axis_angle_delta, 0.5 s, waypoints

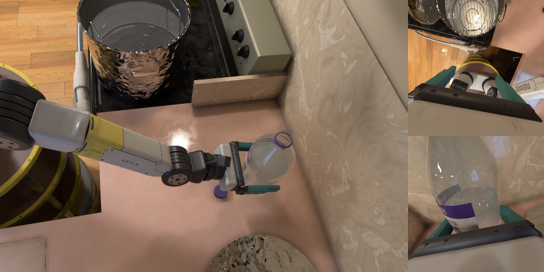R 916 -343 132, 96 -6 -26, -7 -100 0, 104. L 347 78 462, 0 0 -100, 0 -100 0, 110. Camera 607 -600 883, 18 44 -88, 98 -19 10

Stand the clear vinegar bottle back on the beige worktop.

right position: 0.6 -1.0 -4.5; rotation: 0.14 -0.65 -0.75 0.7; gripper: 9.3
left position: -0.1 0.0 0.0
